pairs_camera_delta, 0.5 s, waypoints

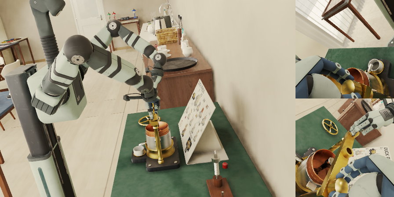R 23 73 1238, 14 93 35, 23 -37 90, 20, tips 13 22 104, 20 54 105, 4 56 105, -9 36 47. L 26 4 1425, 15 93 34, 52 -37 77, 20, tips 14 -22 104, 20 -53 106, 5 -56 105, -8 -36 47. Base. Camera 759, -15 -93 -34

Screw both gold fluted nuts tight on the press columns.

R: position x=+3 y=+1 z=-2 rotation rx=+8.2 ry=+53.3 rz=+19.6 grip=-15 thumb thumb_x=+1 thumb_y=+18 thumb_z=-6 index index_x=-2 index_y=-10 index_z=-3 middle middle_x=+0 middle_y=-11 middle_z=-4 ring ring_x=+0 ring_y=+0 ring_z=+0 | L: position x=+1 y=+1 z=-1 rotation rx=+9.1 ry=+54.4 rz=+20.1 grip=-15 thumb thumb_x=+0 thumb_y=-21 thumb_z=-7 index index_x=-2 index_y=+13 index_z=-4 middle middle_x=+0 middle_y=+11 middle_z=-4 ring ring_x=+0 ring_y=+0 ring_z=+1 | base forward=+0 left=+0 turn_left=+0.0
